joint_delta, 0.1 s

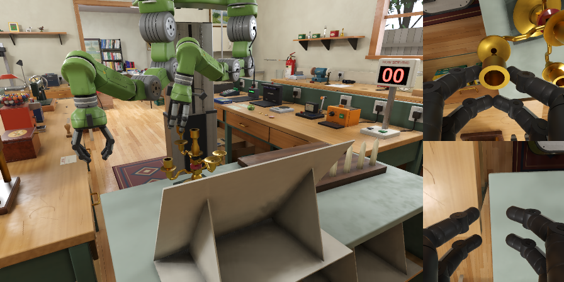R joints 47 -11 71 55 117 151 -20, 372 -508 1030, 0 0 -100, 0 100 0, 29, tips 18 -23 147, 18 22 147, -18 22 147, -18 -22 147. L joints -55 -2 78 35 55 -127 -89, 340 -242 1071, -5 -23 -97, 98 -20 0, 24, tips 18 20 146, 18 -20 146, -18 -7 142, -18 6 142. Torso joints 820. Base. Camera 1176 -513 1321, -85 42 -33, 45 89 -2

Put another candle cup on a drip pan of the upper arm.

R501502499499501499500501t500500499i500500500m500500500r500500500 L500498496504496505497485t500489496i500517494m500503499r500497499 B500500500
